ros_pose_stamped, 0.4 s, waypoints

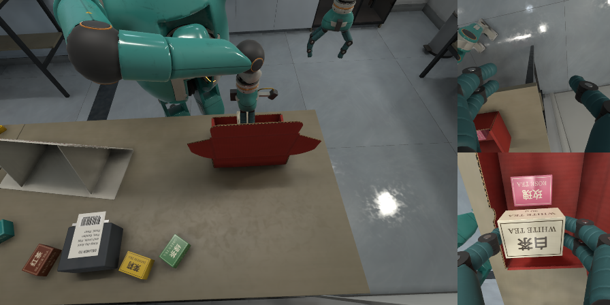R 376 35 926, -1 0 -100, 86 -50 -1, 64, tips 0 -42 145, 12 39 147, -12 39 147. L 308 425 972, 0 0 -100, 70 72 0, 88, tips 0 53 145, 12 -52 147, -12 -52 147. Base. Camera 742 -234 1491, -45 25 -86, 53 85 -4
right_pose: {position: {x: 0.3761, y: 0.0347, z: 0.9260}, orientation: {x: -0.867, y: -0.498, z: 0.003, w: 0.002}}
right_gripper: {position: 0.0640}
right_thumb: {thumb_x: 0.0000, thumb_y: -0.0423, thumb_z: 0.1455}
right_index: {index_x: 0.0115, index_y: 0.0388, index_z: 0.1467}
right_middle: {middle_x: -0.0115, middle_y: 0.0389, middle_z: 0.1466}
left_pose: {position: {x: 0.3082, y: 0.4254, z: 0.9721}, orientation: {x: 0.377, y: 0.926, z: -0.001, w: 0.000}}
left_gripper: {position: 0.0877}
left_thumb: {thumb_x: 0.0000, thumb_y: 0.0530, thumb_z: 0.1455}
left_index: {index_x: 0.0115, index_y: -0.0518, index_z: 0.1465}
left_middle: {middle_x: -0.0115, middle_y: -0.0519, middle_z: 0.1467}
base: {forward: 0.0000, left: 0.0000, turn_left: 0.000}

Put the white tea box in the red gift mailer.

right_pose: {position: {x: 0.4222, y: 0.1169, z: 0.9134}, orientation: {x: -0.867, y: -0.499, z: 0.000, w: 0.003}}
right_gripper: {position: 0.0492}
right_thumb: {thumb_x: 0.0000, thumb_y: -0.0286, thumb_z: 0.1436}
right_index: {index_x: 0.0115, index_y: 0.0277, index_z: 0.1456}
right_middle: {middle_x: -0.0115, middle_y: 0.0276, middle_z: 0.1454}
left_pose: {position: {x: 0.3081, y: 0.4254, z: 0.9719}, orientation: {x: 0.377, y: 0.926, z: -0.002, w: 0.001}}
left_gripper: {position: 0.0881}
left_thumb: {thumb_x: 0.0000, thumb_y: 0.0528, thumb_z: 0.1454}
left_index: {index_x: 0.0115, index_y: -0.0521, index_z: 0.1465}
left_middle: {middle_x: -0.0115, middle_y: -0.0522, middle_z: 0.1467}
base: {forward: -0.0001, left: 0.0002, turn_left: 0.000}
